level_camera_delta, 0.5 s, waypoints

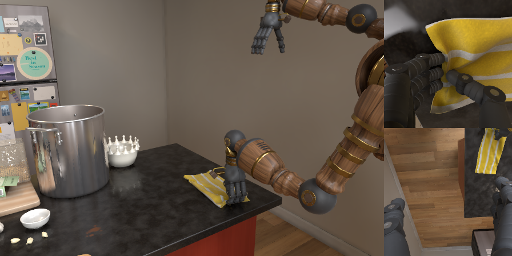R 323 54 1328, 0 100 0, -83 0 -56, 126, tips 0 -75 145, 23 74 147, 0 74 147, -23 74 147. L 148 585 1052, -1 100 3, -35 -4 94, 3, tips 0 7 138, 23 -14 144, 0 -14 144, -23 -14 144. Camera 1514, 0 28 96, 100 0 0

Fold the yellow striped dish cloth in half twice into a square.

R500500500 L498500506502500501497t500497502i500505500m500505501r500505500
